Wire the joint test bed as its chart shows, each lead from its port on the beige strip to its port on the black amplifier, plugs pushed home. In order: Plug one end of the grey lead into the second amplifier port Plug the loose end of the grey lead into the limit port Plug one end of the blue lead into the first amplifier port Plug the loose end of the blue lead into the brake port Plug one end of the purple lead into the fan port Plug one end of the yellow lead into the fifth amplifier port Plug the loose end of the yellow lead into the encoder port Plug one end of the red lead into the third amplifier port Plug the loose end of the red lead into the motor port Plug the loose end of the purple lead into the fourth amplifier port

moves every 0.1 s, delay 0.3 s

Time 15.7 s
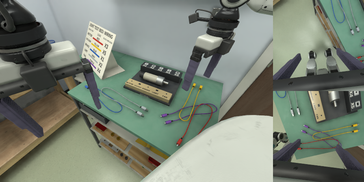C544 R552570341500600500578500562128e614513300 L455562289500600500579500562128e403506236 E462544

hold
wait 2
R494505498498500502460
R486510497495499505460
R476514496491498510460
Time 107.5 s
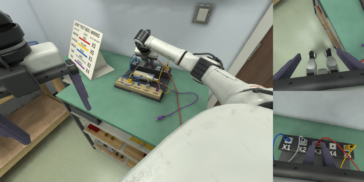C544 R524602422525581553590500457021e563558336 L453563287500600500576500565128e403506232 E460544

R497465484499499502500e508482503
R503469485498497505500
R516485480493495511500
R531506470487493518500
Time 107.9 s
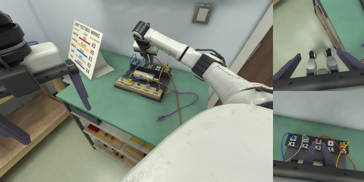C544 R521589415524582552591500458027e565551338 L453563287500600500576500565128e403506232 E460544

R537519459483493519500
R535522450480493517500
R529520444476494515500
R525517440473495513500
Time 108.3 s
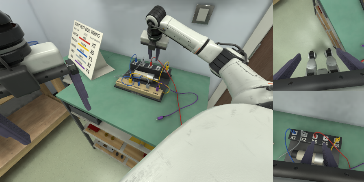C544 R530586404503591542593514464028e588547329 L453563287500600500576500565128e403506232 E460544

R521515437471495510500
R518513434469494508500
R515511432467493507500
R514510431466493505500
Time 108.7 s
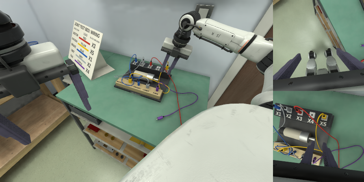C544 R543595379481598507592520466028e605535317 L453563287500600500576500565128e403506232 E460544

R512510430466493503500
R510510430467492502500
R507511435471492501500
R504513444475493500500
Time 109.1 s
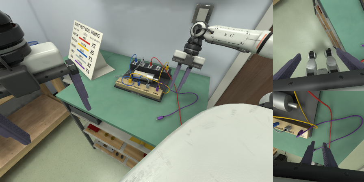C544 R549599348474587458594512468028e608532314 L453563287500600500576500565128e403506232 E460544

R502515458482495499500
R501516474489497499500
R500511487495498500500
R500505496
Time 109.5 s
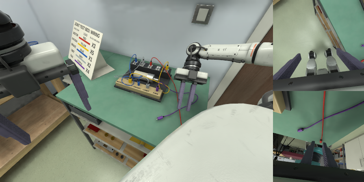C544 R552604324479565427597503475028e607535316 L453563287500600500576500565128e403506233 E460544

hold
hold
R500500498
R498501489
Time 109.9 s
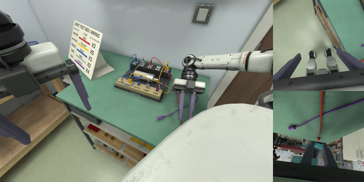C544 R552608317482557420597500478028e606538317 L453563287500600500576500565128e403506232 E460544

R495503478
R493507471500499500500
R493511470
R496514479
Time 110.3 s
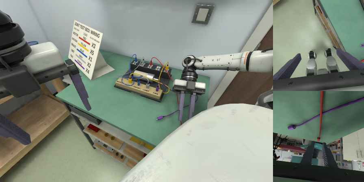C544 R551609313482558420597500478028e607535316 L453563287500600500576500565128e403506232 E460544

R498515490
R499513496
R500509499
R500504500500499500500
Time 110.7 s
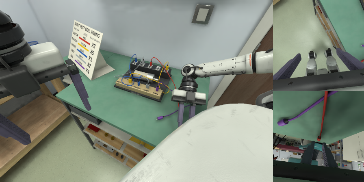C544 R549614303483557420598500479028e607534315 L453563287500600500576500565128e403506233 E460544

hold
R500500501
R500500500500500500472
R500500500
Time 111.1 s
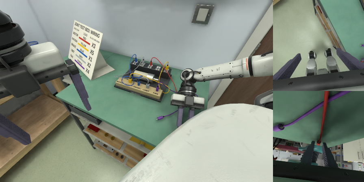C544 R548617302483557420598500479028e607536316 L453563287500600500576500565128e403506232 E460544

hold
hold
hold
hold
hold
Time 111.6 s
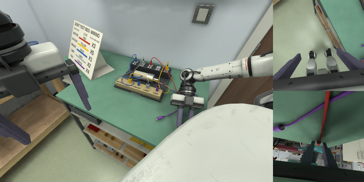C544 R549617302483557420598500479013e607536316 L453563287500600500576500565128e403506232 E460544

hold
R499488502
R499474506
R497462515501501500500
R495455526501502502500
R492457539506504505500
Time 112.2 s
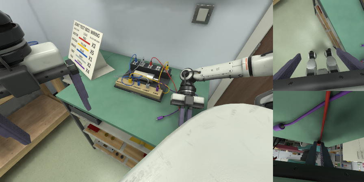C544 R548614303483557420598500479013e607533315 L453563287500600500576500565128e403506232 E460544

R488462549511506508500
R485467555515508509500
R481472559517508509500
R476477560519507509500
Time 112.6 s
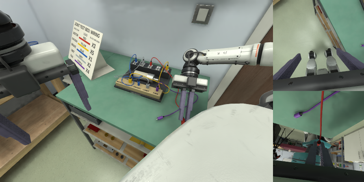C544 R545595317477562425597507475013e608530313 L453563287500600500576500565128e403506232 E460544

R472482560521506507500
R467487560523505505500
R463491559524503503500
R459495558525502499500e466524525
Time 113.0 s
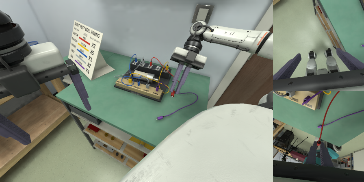C544 R536583343460575448591527469013e605536317 L453563287500600500576500565128e403506232 E460544

R456499555527502496500e464515524
R452502550529502492500
R450504544529503488500
R448506535529503485500
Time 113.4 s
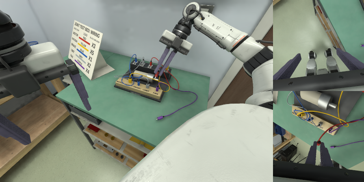C544 R520579368457588479590538478013e590546328 L453563287500600500576500565128e403506232 E460544

R447510526529503483500
R448516516528504482500
R452522508526504482500
R463529504522503483500
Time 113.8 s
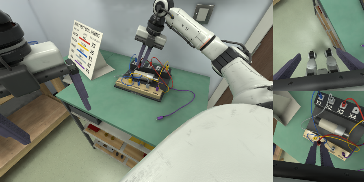C544 R498581386476595519596526489013e569549337 L453562287500600500576500565128e403506232 E460544

R475534500517503487500
R487532498510502493500e483507498
R495526497504500497500e496503499
R499514498
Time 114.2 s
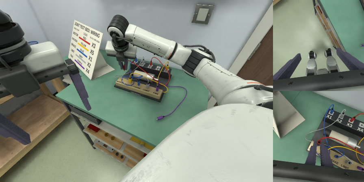C544 R480592389503585552599504488013e548554339 L453562287500600500576500565128e403506233 E460544

hold
hold
hold
R498502502
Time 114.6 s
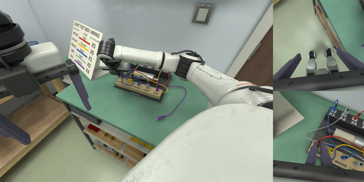C544 R478601389507582557599500487013e547555338 L453563287500600500576500565128e403506232 E460544

R496504504
R496506503500499499500
R499507500
R502505496
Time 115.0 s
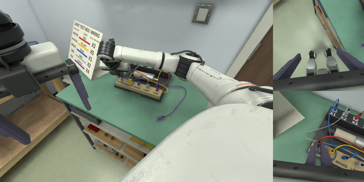C544 R477602390507582557599500487013e546555338 L453563287500600500576500565128e403506232 E460544

R505501494
hold
R500500500
hold
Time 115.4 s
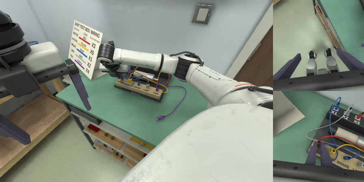C544 R478604388507582557599500488013e547556338 L453563287500600500576500565128e403506232 E460544

hold
hold
hold
R500502500500500501500
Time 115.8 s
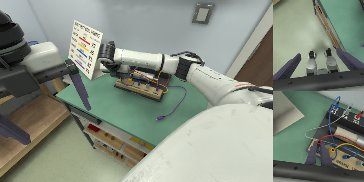C544 R478604388507582557599500488013e547556338 L453563287500600500576500565128e403506232 E460544

R500504501
R500505501
R499507501
R499508501
R500509500
R500511500
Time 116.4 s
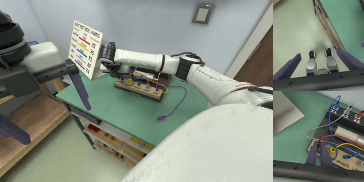C544 R478605388507582557599500488013e547557338 L453562287500600500576500565128e403506233 E460544

R500512500
R500514500498500500500
R500513500
R500515500
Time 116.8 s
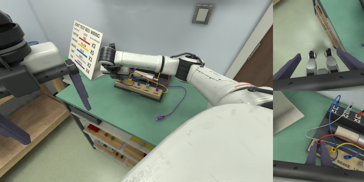C544 R478606389507581558599501488013e547557338 L453563287500600500576500565128e403506233 E460544

R500502500498500500500
R500501500
hold
hold
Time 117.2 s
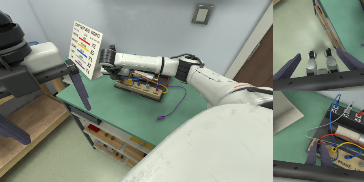C544 R478607389507580559599501487013e547558338 L453562287500600500576500565128e403507233 E460544

hold
hold
R499501500499499500514
R499501500499499500507
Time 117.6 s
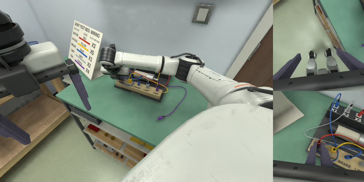C544 R478607389507581558599501487013e547557338 L453562287500600500576500565128e403506233 E460544

hold
hold
hold
hold
hold
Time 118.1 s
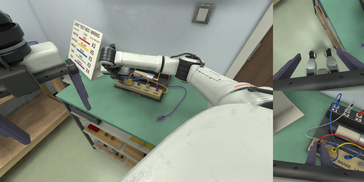C544 R478607388507582557599501488021e547557338 L453562287500600500576500565128e403506233 E460544

R501500500
R500495497
R499485490
R498474485500500500508
R498466484e497482504
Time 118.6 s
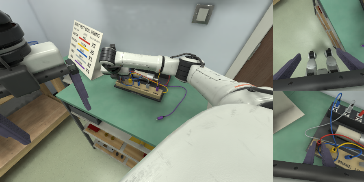C544 R478607388506582557599501488020e547557338 L453563287500600500576500565128e403506232 E460544

R500465484498501501500e500477505
R503469484494501505500e508482504
R509479484488501511500e523493501
R519492482480502517500
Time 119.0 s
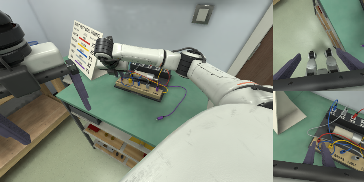C544 R477593381506582556599502488028e547550339 L453563287500600500576500565128e403506233 E460544

R528503479476503521500
R536508476475506522500
R544511472475509520500
R551512470475511518500
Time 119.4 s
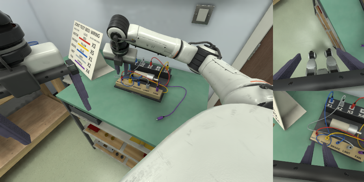C544 R483588374489592537597518483028e558548339 L453563287500600500576500565128e403506232 E460544

R554513469475513516500
R555513469476514513500
R555512469477516511500
R555512469477517510500
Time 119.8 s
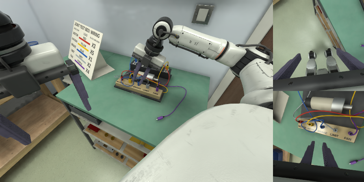C544 R506594359462592502583535456028e598542323 L453563287500600500576500565128e403507232 E460544

R553511469476518510500
R548511470474518510500
R539512472474516511500
R526515476475513512500
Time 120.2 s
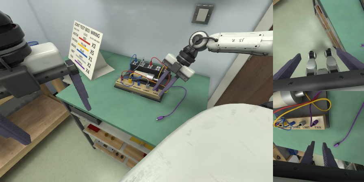C544 R530599345445582483562526426028e614520303 L453563287500600500576500565128e403507233 E460544

R513517481479510511500
R502517488486506508500
R498514493493502504500
R498507497
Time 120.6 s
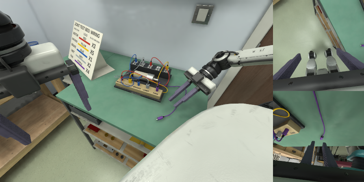C544 R542605335427562470542505409028e616519299 L453563287500600500576500565128e403507232 E460544

hold
hold
R490502495
R479504491
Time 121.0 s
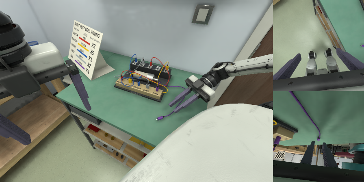C544 R542608333424557467540500408028e615522302 L453563287500600500576500565128e403506232 E460544

R472507488
R471511487500500499500
R480515491
R491516496
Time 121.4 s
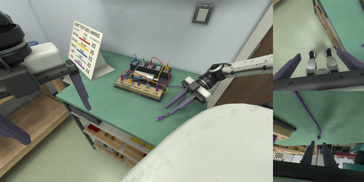C544 R534610329425557467540500408028e615523303 L453563287500600500576500565128e403506233 E460544

R497514499
R499509500
R500504500
hold
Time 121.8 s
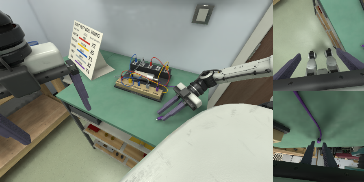C544 R528616327425558467540500408028e613526306 L453563287500600500576500565128e403506232 E460544

hold
R500500500500500500472
hold
hold
hold
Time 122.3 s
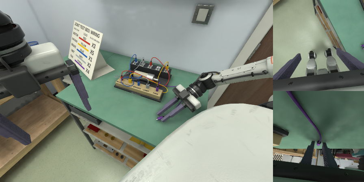C544 R528618327425558467540500408028e613527307 L453563287500600500576500565128e403507232 E460544

hold
hold
R500489502
R500476507
R499465517501499500500
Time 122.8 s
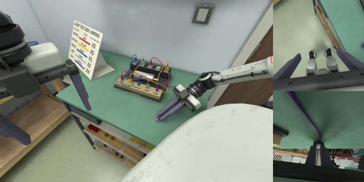C544 R528618327425558467540500408013e613527307 L453563287500600500576500565128e403507232 E460544

R498460526501497500500e502501497
R498459536503496499500
R497461544506495499500
R497465549508494498500
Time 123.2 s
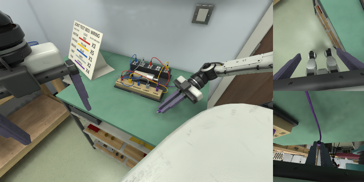C544 R528604334426558467542501409013e614524305 L453563287500600500576500565128e403506233 E460544

R497468551509493497500
R497471553512493494500
R497476555514494491500
R497483556516495488500
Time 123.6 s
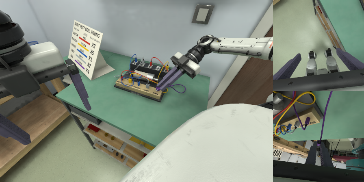C544 R527587355431565467550509414013e609532313 L453562287500600500576500565128e403506232 E460544

R497490555518496484500
R498499551519497480500
R499506547520497477500
R500512541520498475500
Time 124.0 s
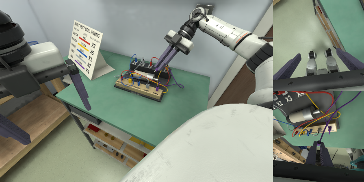C544 R526579379447582478560518422013e592542328 L453563287500600500576500565128e403506232 E460544

R501516536520499475500
R502519531520499474500e482498507
R503520527519500474500e482499507
R506522518518500474500
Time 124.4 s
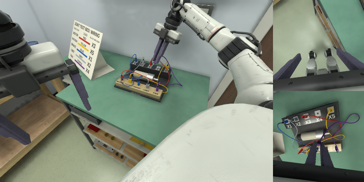C544 R526583398480598503568516429013e577541335 L453563287500600500576500565128e403506232 E460544

R510523511518500474500
R516518515516500476500
R519512521513500479500
R516507522508500487500
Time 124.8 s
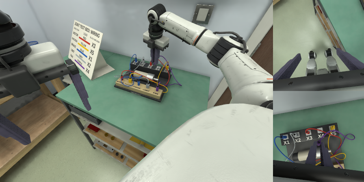C544 R529592406520593530572507431013e571542337 L453562287500600500576500565128e403506232 E460544

R512504518504500494500
R507502510
hold
hold
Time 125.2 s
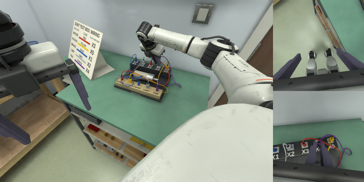C544 R536596415539582541573500431013e567544338 L453562287500600500576500565128e403506232 E460544

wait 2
R500502499
R500504499
R500505500
R500506500
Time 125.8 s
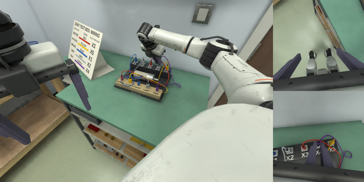C544 R536596416539582542573500431013e567544338 L453562287500600500576500565128e403506232 E460544

R500506500
R500505500
R499504500
R500505500
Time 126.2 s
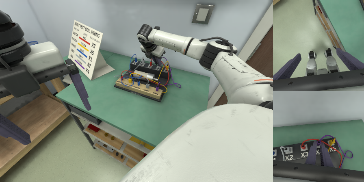C544 R536598416539582542573500431013e567545338 L453562287500600500576500565128e403506232 E460544

R500506500
R500507500499500500500
R500509500
R500510500
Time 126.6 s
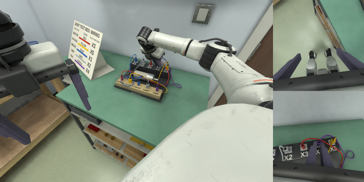C544 R536600416539582542573500431013e567546338 L453562287500600500576500565128e403506233 E460544

R500511500
R500512500
R500512500
R500514500
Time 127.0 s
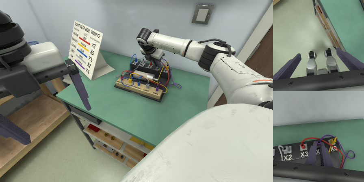C544 R536602416540581542573500431013e566546339 L453562287500600500576500565128e403506233 E460544

R500516500
R500502501498500501500
hold
hold
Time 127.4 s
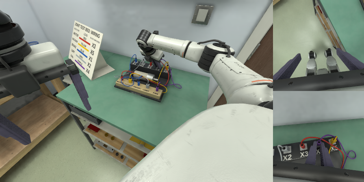C544 R536602417540581543572501431013e566547339 L453562287500600500576500565128e403507233 E460544

hold
hold
hold
R500501501500500500500
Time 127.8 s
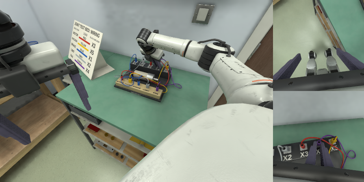C544 R536602416540582542572500431013e566546339 L453562287500600500576500565128e403506233 E460544

hold
hold
hold
R500500500
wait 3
R500500500500500500514
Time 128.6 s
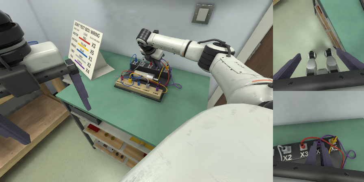C544 R536602416540582542572500431013e566546338 L453562287500600500576500565128e403506232 E460544

R500500500500500500508
hold
hold
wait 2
R499499499
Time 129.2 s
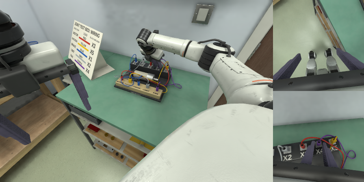C544 R536602416540581542572500431021e566546338 L453562287500600500576500565128e403506232 E460544

R495491495499499500500
R491480490499499500507
R489469487
R488462487
R489459486
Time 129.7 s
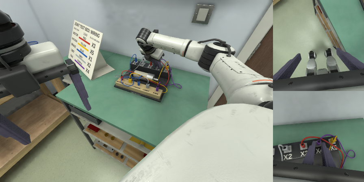C544 R535599414540582542573499432021e566545338 L453562287500600500576500565128e403506232 E460544

R491460484
R494463479
R496467475e506480499 Le500500500
R498474476e507479498
